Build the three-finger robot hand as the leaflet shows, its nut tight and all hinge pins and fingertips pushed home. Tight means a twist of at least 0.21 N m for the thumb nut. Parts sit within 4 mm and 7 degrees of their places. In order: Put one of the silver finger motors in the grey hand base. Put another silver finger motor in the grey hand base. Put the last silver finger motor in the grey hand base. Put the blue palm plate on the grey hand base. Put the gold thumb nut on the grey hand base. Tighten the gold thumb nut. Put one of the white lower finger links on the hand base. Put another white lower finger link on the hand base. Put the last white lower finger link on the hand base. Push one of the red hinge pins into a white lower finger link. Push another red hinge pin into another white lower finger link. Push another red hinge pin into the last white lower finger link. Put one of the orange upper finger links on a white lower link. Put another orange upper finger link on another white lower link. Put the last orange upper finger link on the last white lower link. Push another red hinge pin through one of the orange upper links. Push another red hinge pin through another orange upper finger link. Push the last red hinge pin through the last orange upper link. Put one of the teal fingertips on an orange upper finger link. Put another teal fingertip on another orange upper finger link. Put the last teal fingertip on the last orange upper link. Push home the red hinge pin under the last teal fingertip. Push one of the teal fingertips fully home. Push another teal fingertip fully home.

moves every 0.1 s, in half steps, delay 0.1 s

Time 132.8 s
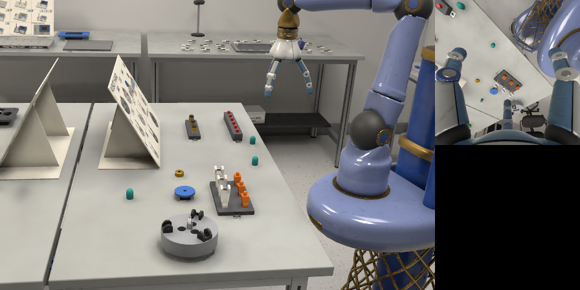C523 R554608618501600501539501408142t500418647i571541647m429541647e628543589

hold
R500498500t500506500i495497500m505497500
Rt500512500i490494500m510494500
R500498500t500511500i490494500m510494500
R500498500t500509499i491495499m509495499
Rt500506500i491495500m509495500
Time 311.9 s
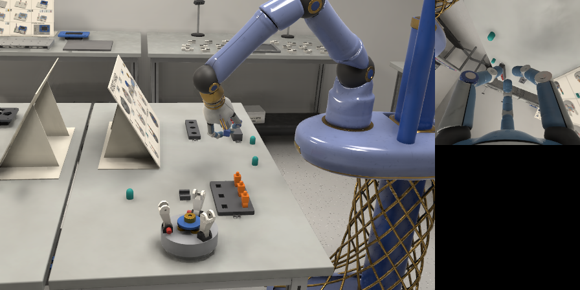C523 R509641615527575560404517522020t500481646i516509646m484509647e555541589

R504514628496464446500
R507518629495466445500
R506526631494466443500
R508526630490468445500
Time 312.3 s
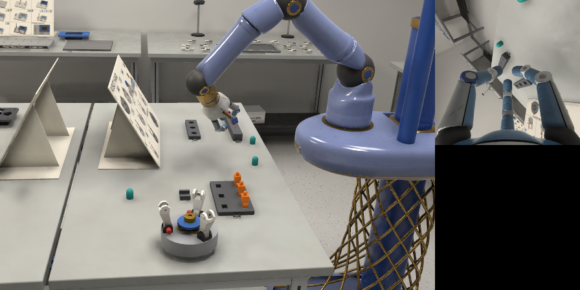C523 R511646642539564566416554497020t500481646i516509646m484509647e545546600

R511524631489470443500
R511526631487472443500
R510532634486472441500
R510538629485476448500
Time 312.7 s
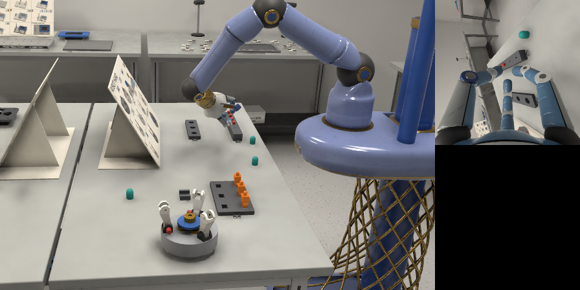C523 R514651669550552569448582476020t500481646i516509646m484509647e535555613

R511542624487480454500
R512546605490486468500
R513550588495490480500
R513546560498494489500
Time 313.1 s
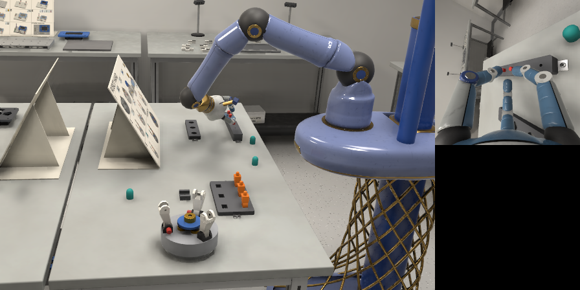C523 R518661691555544571473590465020t500481646i516509646m484509647e528567626

R515538540
R515526528
R517518525
R511510514
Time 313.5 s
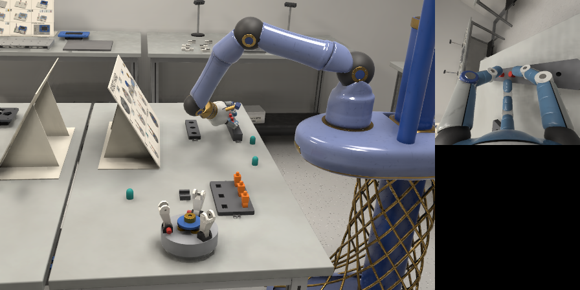C523 R521667699556543571475590465020t500481646i516509646m484509647e526572630

R504504507
hold
hold
hold
R498502501
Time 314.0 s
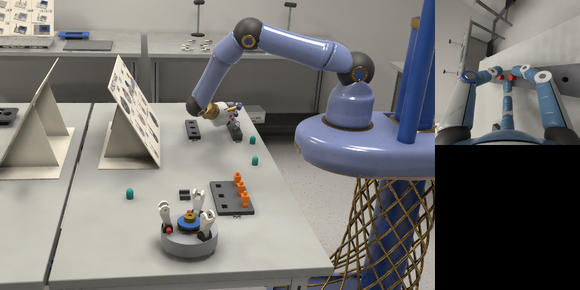C523 R522667700555543571475590465020t500481646i516508646m484509647e526572630

R498504501i500502501
hold
Ri499503501
hold
Ri499504500
Rt500503500i496501500m503499500
R501506502t500505500i494499500m505498500
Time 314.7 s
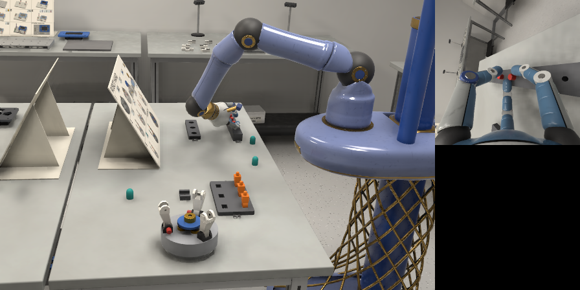C523 R521668700555543571475590465019t500482646i516507647m485508647e526573630

R501508502
R500508500t500505500i495499500m505498500
Rt500505500i499503500m500501500
Rt500505500
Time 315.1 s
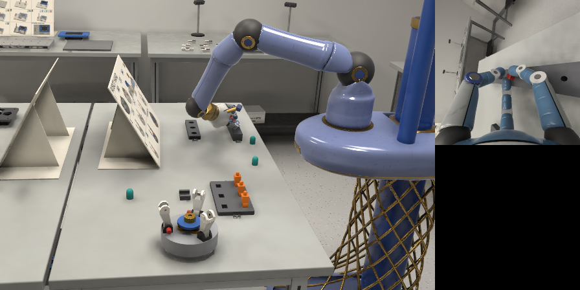C523 R521669700555543571475590465009t500488647i513502647m488504647e526574630

R499504503t500505500
R499502503t500505500i499504500
R499496503t500503500i498504500m501502500
R499482503t500502498i493501498m506499498
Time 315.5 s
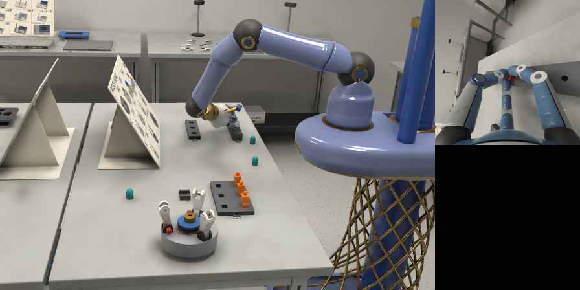C523 R521668700555543571475590465007t500494647i513504647m487506647e526573630

R500466500t500504496i489497495m510496495
R500458496t500506496i487494494m512494494
R499456487498500501500t500505497i488495494
R499460463
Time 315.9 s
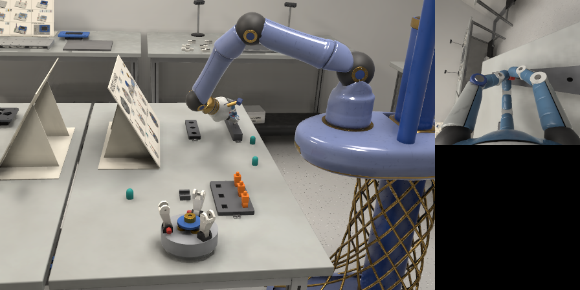C523 R521661699555544571475590464003t500496644i511503646m488505646e528566629

R499464436498500504500i488497494
R497470406493500509500m512496494
R497474385489500513500
R498480373484498519500
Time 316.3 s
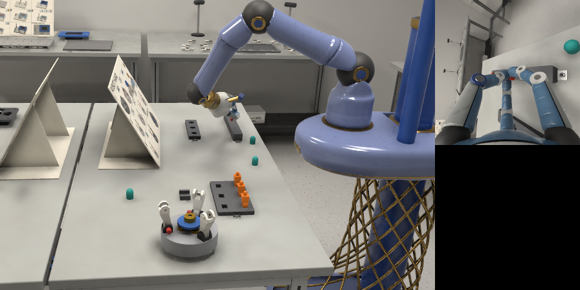C523 R520654681551550570470586460003t500496644i511504646m488505646e533555621

R501486369480498526500
R499490366477500528500
R498492364477500528500
R496492365477500528500t500503498
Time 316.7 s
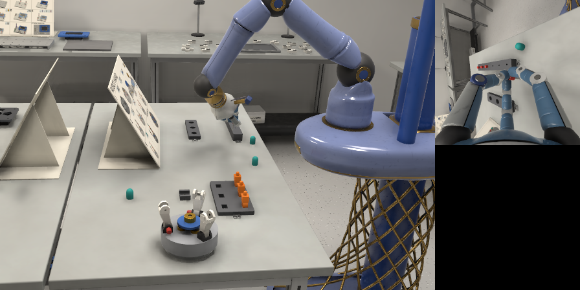C523 R520652653538569562455572448003t500496644i511504646m488505646e544542612

R495492368476500526500
R495496368474502527500
R494500366473502528500
R496500365474500527500
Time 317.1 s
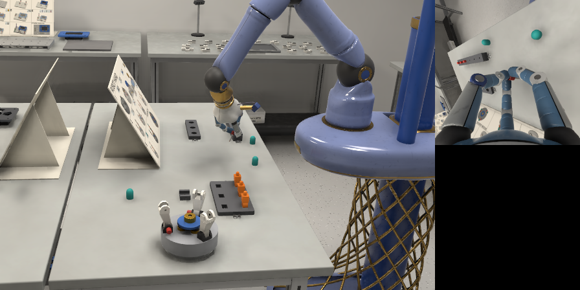C523 R518651625523584549443552437003t500496644i511504646m488505646e554533607

R497500367474500527500
R497504367472500526500
R498506364472500526500
R497504367472502526500
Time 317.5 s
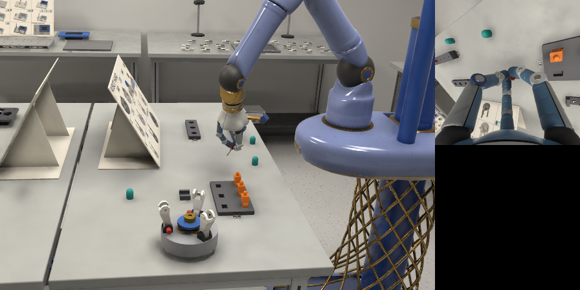C523 R518651597506594533436529429003t500496644i511503646m488505646e561530602

R495500368472502526500t500503499
R495502368472500526500i488498494
R496506365472500526500m513496494
R496508365470500525500
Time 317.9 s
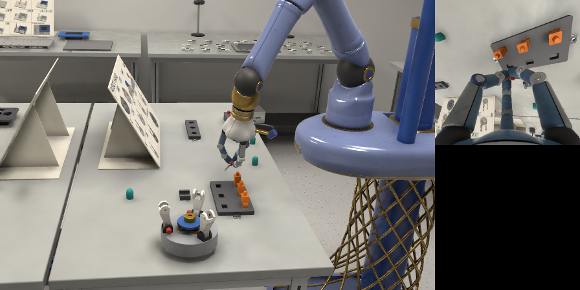C523 R517652569488598515432503427003t500496644i511504646m488505646e566529594

R492508367470500525500
R491510368470500525500
R490512366470500525500i487498494
R490512366471500522500
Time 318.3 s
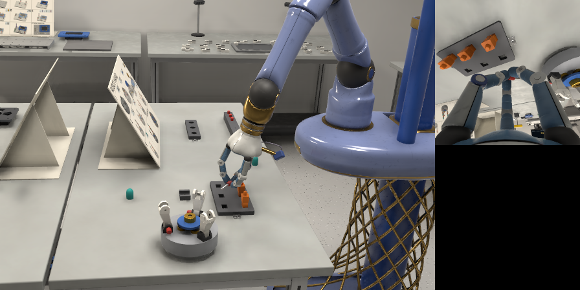C523 R515653541472596496433478429003t500496644i511504646m488505646e571533583

R489510369475500520500
R492512381483500515500
R493514395489500509500
R490518422
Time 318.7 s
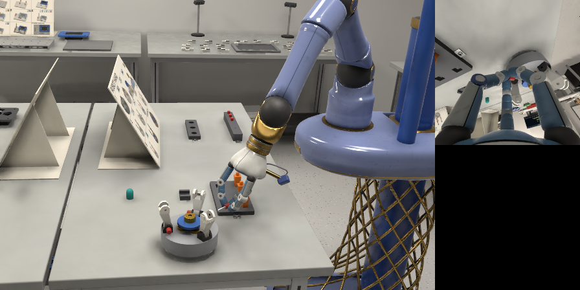C523 R513655516462591485436463433002t500496644i511504646m488505646e575542570

R486520450495500503500m513497494
R483522471
R484522481m513497493
R489514490t500502499
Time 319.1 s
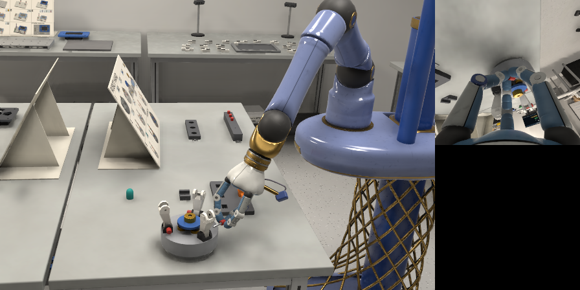C523 R510660508461591484436461433002t500496644i511504646m488505646e573549566

R495506496
R497500499
hold
R498500501
hold
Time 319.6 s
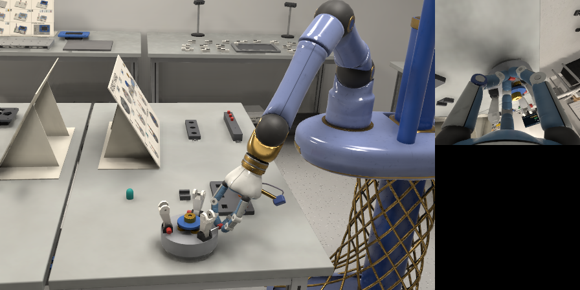C523 R509661508461591483437461433002t500496644i511504646m488505646e572550565

hold
R500500500
hold
R495500496
R489502493498502501500
R489502493m514497493
R495500496
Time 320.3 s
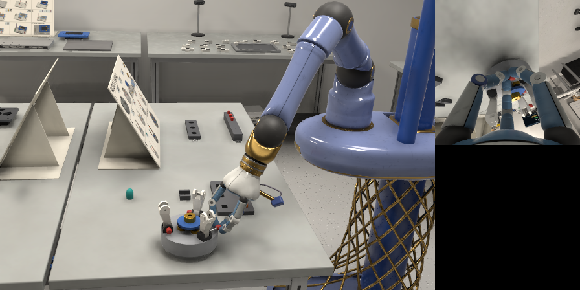C523 R508661507461590483436460434002t500496644i511504646m488505646e571551565

Rt500501499
R499500498
hold
hold
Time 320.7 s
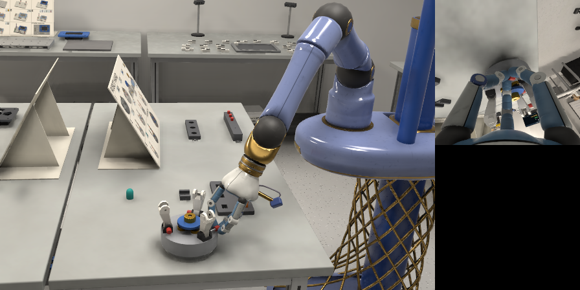C523 R508661506461590483436460434003t500496644i511504646m488505646e571551564

hold
R495500499489500490500
R490500495481500481500i487498493
R488498496484500484500
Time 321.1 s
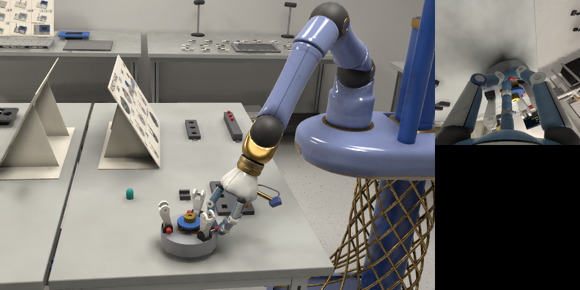C523 R507661506466591477434460437003t500495645i511504646m488505646e565551569

R491498496490500492500
R493500497i487498494
R495500499497500499500t500505498i488498494
R495500499497500499500
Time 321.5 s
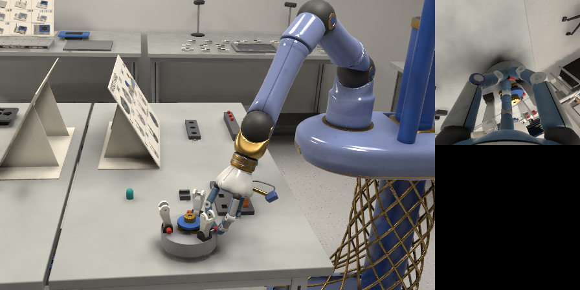C523 R507661505470592474432460439004t500493646i511504646m488504646e562551571

hold
Rm513498494
hold
Rt500504498i491498496m510498496
Rt500502499i497499499m504500499
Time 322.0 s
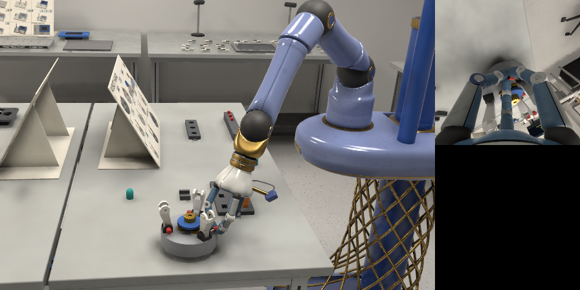C523 R507661505471592473432460439005t500493646i511503646m488504646e561551572

Rt500499500i500501500m500501500
Rt500499500i501501500m499501500
Rt500498500i501501500m498501500
Rt500498500i502501500m498501500
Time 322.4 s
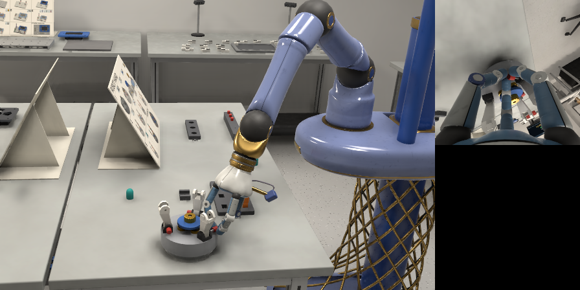C523 R506661505470592473432460439009t500491646i513504646m486505646e561551572

Rt500493500i504504500m496503500
Rt500491500i504504500m496504500
Rt500490500i502503500m498503500
Ri500502500m501502500
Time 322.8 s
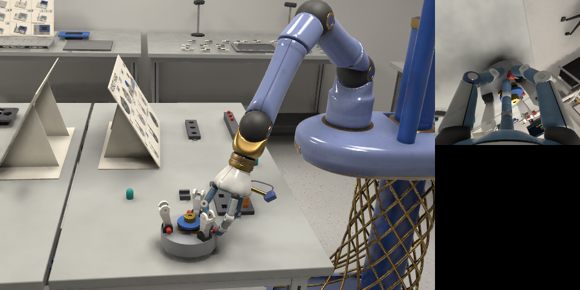C523 R506661505470592473432460439021t500482646i516508646m483508646e561551572

R503500501t500499500
R510500508t500502500
R515498514
R524498513
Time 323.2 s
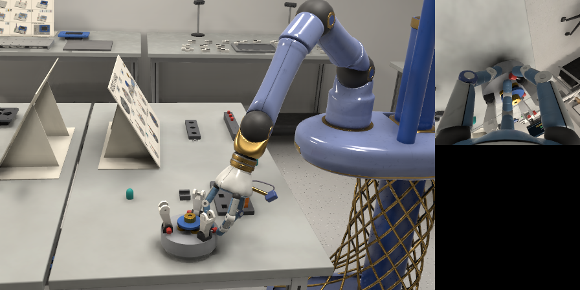C523 R507661507470591473432459439020t500481646i516509646m484509646e562549572

R527500507
R524502497
R515502491
R504502488
